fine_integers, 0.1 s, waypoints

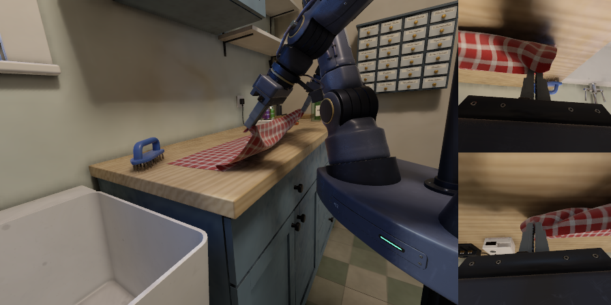R -49 -620 1043, 36 -31 -88, 65 76 0, 2. L 329 -210 1041, 47 -44 -76, 68 73 0, 2. Camera 474 313 1095, -15 -96 -23, -98 17 -8
-4863,-62015,104280,9213,24979,-2363,246,32922,-20989,104136,9024,22962,-3278,246

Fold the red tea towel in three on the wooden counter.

-10280,-57084,100360,9012,23365,-3013,534,28159,-17106,100076,9133,23336,-3115,526
